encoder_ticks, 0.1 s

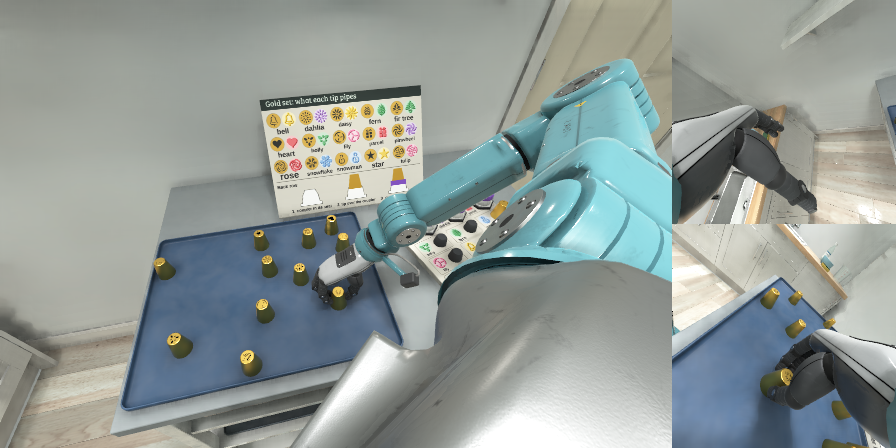R joints 26 91 -68 126 52 -16 8, 300 -323 855, 0 0 -100, 72 69 0, 23, tips 15 28 124, 21 65 126, 4 66 126. L joints 123 26 -53 65 67 -115 31, 521 226 1426, 0 0 -100, -100 0 0, 96, tips 15 12 123, 21 -106 124, 4 -106 125. Torso joints 348. Base. Head -52 46. Camera 104 -63 1405, 43 -55 -72, -79 -62 0
2346,3085,1270,3484,2641,1868,2135,23,15,28,124,21,65,126,4,66,126,3453,2341,1442,2784,2809,736,2401,96,15,12,123,21,-106,124,4,-106,125,348,0,0,2048,1457,2572

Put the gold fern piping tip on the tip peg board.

2350,3105,1278,3502,2664,1863,2124,8,16,40,121,21,56,124,4,61,124,3453,2341,1442,2784,2809,736,2401,96,15,12,123,21,-106,124,4,-106,125,348,0,0,2048,1457,2572
